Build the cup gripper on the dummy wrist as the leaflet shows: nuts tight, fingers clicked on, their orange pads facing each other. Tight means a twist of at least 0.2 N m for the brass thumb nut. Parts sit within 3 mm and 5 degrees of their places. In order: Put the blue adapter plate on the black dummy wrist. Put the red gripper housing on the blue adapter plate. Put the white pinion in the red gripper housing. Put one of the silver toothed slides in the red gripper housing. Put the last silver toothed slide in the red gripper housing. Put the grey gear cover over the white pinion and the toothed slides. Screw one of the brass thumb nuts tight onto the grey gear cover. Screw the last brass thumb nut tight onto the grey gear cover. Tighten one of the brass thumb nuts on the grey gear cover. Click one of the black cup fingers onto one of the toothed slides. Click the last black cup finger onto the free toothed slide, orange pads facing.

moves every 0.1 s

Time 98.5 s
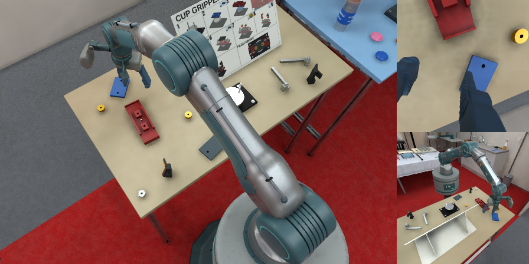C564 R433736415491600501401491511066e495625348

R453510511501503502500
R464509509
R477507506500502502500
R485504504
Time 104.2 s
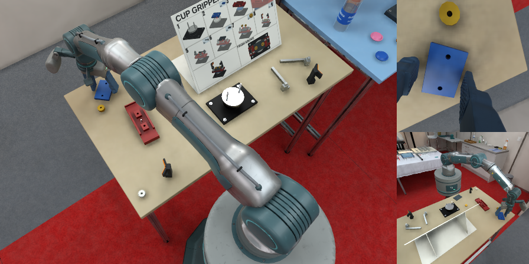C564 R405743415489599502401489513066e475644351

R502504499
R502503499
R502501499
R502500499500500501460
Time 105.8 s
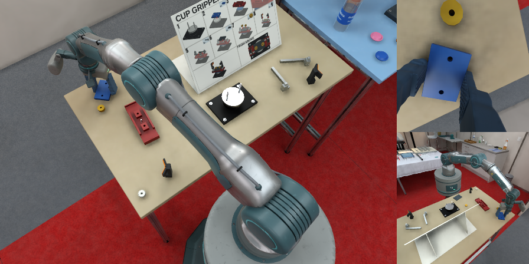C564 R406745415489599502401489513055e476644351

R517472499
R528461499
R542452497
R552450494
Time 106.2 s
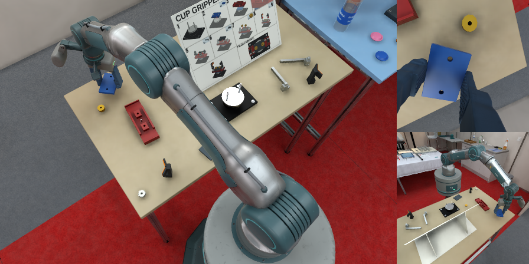C564 R416732414488599502402488513055e482627349

R560452494
R563457495
R565469495
R568480494
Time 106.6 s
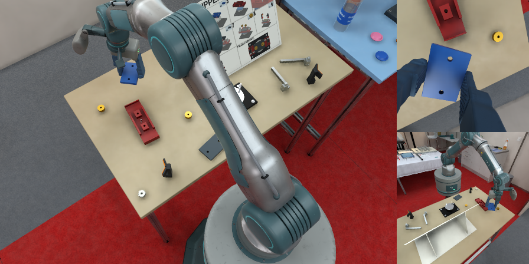C564 R440715412488599502402487513055e498604344

R568489493
R568492492
R567496492
R566498492
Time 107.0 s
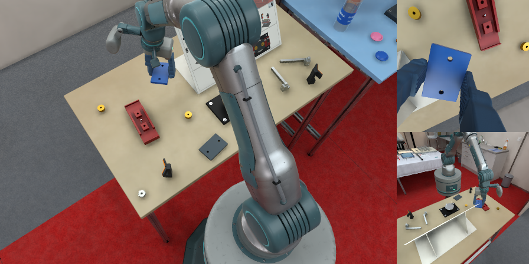C564 R466713410488599502402488513055e512592341

R566499493
R567499493500501499500
R568500494500506499500
R568501493500513499500
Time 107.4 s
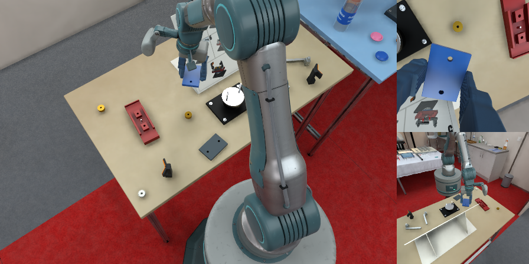C564 R492713407488599503402487515055e525586338

R566501494499524499500
R563500495499533499500
R555499497500539499500
R546501497500539498500
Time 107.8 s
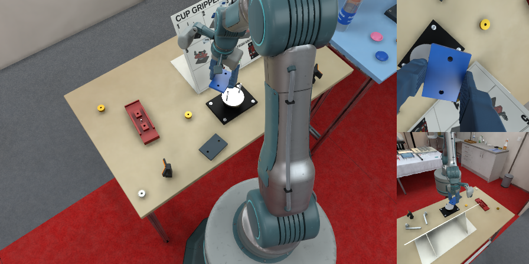C564 R517713405489599506416487553055e536582334

R534504498500533498500
R525508499500524499500
R514509500500514499500
R506508500500507499500
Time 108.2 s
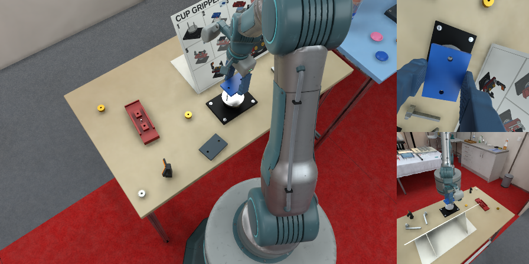C564 R528716405493599509440488579055e540582335

R501504499
hold
hold
hold
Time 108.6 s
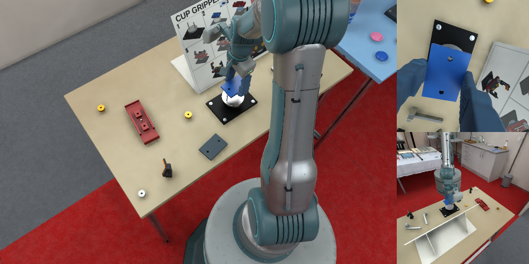C564 R529718405494599510442489580055e539582335

hold
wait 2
R498499499
hold
hold
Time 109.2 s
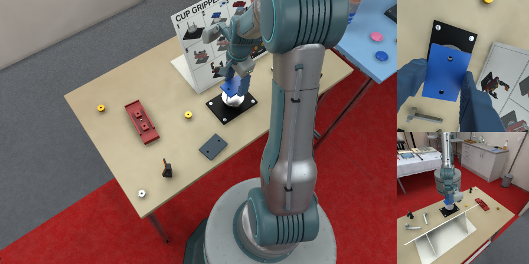C564 R528718405494599509441489580055e539582336

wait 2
R499500498500501500500
R499502499
R499503499
R500503500
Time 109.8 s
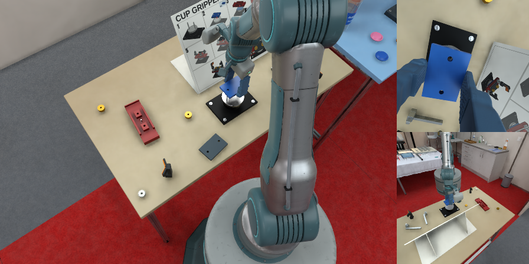C564 R528719405494599509442489581055e539583336

R500503499
R500504499
R500504498
R500504498
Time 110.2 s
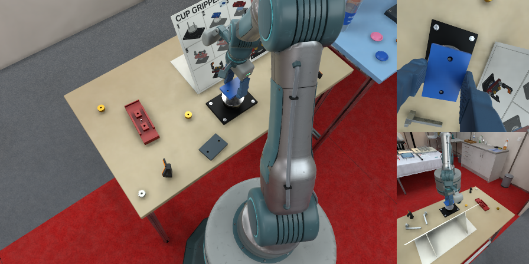C564 R528721405494599509442489581055e539584338

R500504499
R500505499
R500504499
R500503499
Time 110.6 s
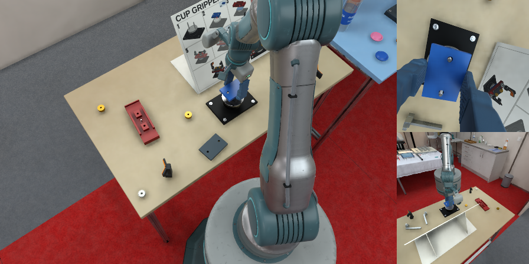C564 R528724405494599510442489581055e539585339

R500502499
R500501499
hold
R500500498
hold
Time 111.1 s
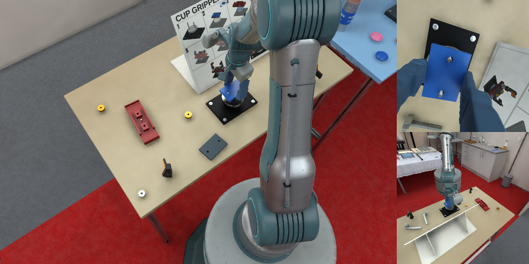C564 R528724405494599509442489581055e539585340

hold
R500500499
R501498500
hold
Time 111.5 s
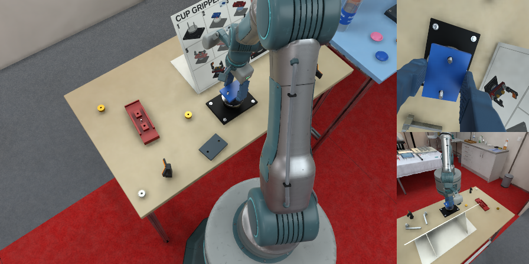C564 R528725405494599509442489581055e539586340

R501498500
R500499500501499499500
R499500500
R499502499
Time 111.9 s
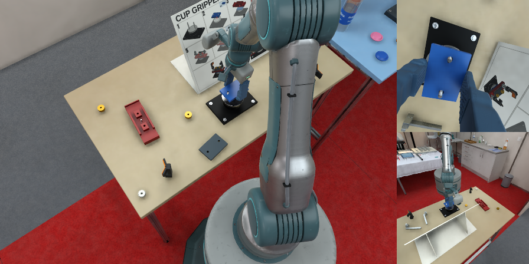C564 R528725405495599510442489580055e539586340

R499503499
R500504499
R500504499
R500505499
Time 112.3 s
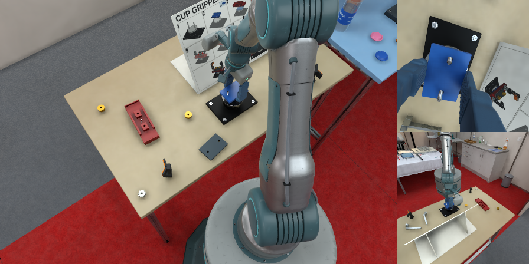C564 R528727405494599510442489580055e538587342

R499505498
R499505498
R500504498
R500504499
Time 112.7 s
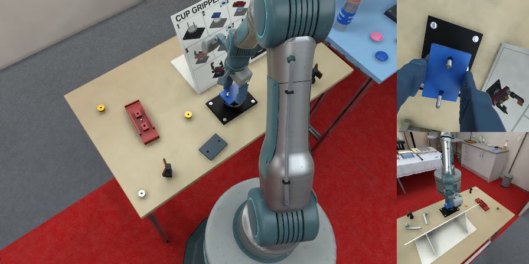C564 R528729405494599510441489580055e538588343

R500504499
R500505499
R500504498
R500503498
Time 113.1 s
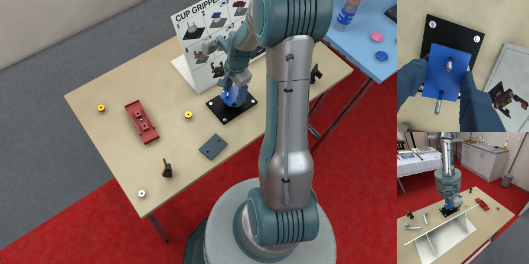C564 R528732405494599510441489580055e538589345

R499501499
R500501499
R500501500
hold
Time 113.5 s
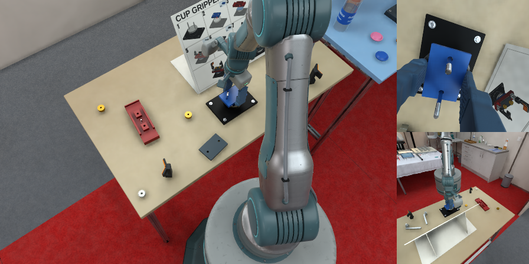C564 R528733405494599510441489580055e538590345

hold
R500498499
hold
R500499499500500500500
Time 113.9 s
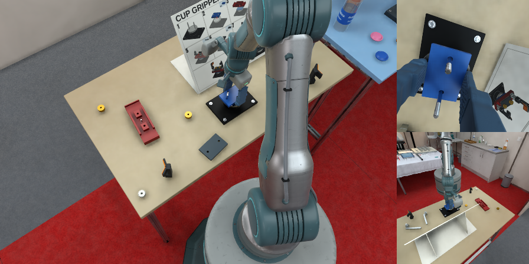C564 R528733405494599510441489580055e538590345

hold
R500499499500500500515
R500499499500500500511
hold
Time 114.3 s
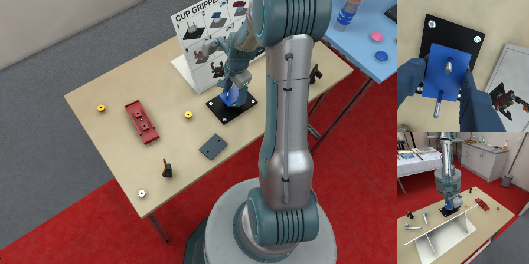C564 R528733405494599510441489580058e538590346

hold
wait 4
R499499499
R499498500
R499494500
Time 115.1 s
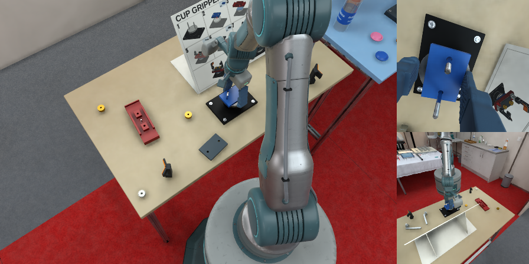C564 R528733405494599509441489580066e538590346

R498488499
R494483495500498500500
R488482490500495499500
R476488481500489499500
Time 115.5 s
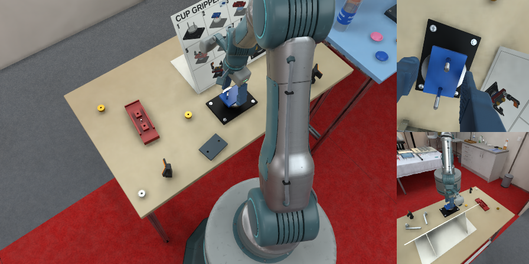C564 R526727404494599509439489579066e537587341

R463495473499483499500
R451498466498476499500
R444497464498471499500
R440498466498467498500
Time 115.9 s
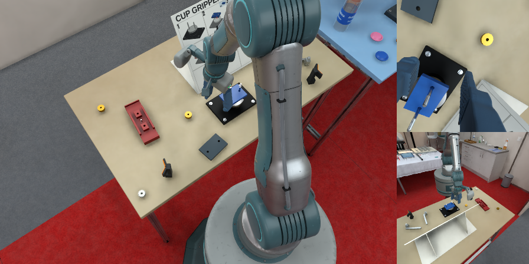C564 R508726392494600506418492557066e528584336

R438499471498465498500
R436500476498465498500
R433499479499465499500
R432500482499465499500
